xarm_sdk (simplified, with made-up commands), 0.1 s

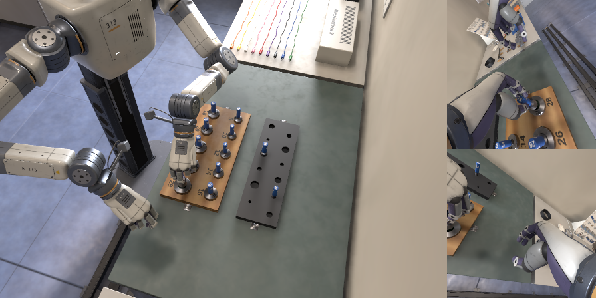R 513 -370 143, 0 0 -100, 99 12 0, 33, tips 15 23 124, 24 71 125, 6 71 125, -10 40 66, -21 39 60. L 483 -189 102, 2 -2 -100, -53 85 -3, 10, tips 15 -33 124, 24 -57 125, 5 -57 125, -10 -43 56, -22 -42 51. Camera 921 -539 1009, -35 46 -82, 80 61 0
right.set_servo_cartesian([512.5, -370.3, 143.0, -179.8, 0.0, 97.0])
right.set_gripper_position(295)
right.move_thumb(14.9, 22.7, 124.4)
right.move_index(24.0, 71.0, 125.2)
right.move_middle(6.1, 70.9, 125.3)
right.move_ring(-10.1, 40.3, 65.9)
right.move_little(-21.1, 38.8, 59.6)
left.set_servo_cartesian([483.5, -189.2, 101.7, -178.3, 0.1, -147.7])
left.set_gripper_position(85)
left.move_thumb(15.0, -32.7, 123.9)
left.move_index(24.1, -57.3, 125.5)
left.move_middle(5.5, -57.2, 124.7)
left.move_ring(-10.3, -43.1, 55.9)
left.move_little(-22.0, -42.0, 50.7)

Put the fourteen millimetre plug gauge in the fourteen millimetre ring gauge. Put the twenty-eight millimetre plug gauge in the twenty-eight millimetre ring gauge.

right.set_servo_cartesian([512.4, -369.7, 143.3, -179.8, 0.0, 97.1])
right.move_thumb(15.0, 22.4, 124.5)
right.move_index(23.9, 71.0, 124.9)
right.move_middle(6.0, 71.8, 125.1)
right.move_ring(-10.2, 40.2, 65.9)
right.move_little(-21.6, 38.9, 59.9)
left.set_servo_cartesian([482.6, -189.9, 100.8, -178.0, -3.9, -147.7])
left.set_gripper_position(0)
left.move_thumb(15.8, -44.9, 119.9)
left.move_index(22.8, -52.2, 123.6)
left.move_middle(5.7, -49.8, 121.3)
left.move_ring(-10.4, -43.4, 55.8)
left.move_little(-21.3, -41.2, 51.5)
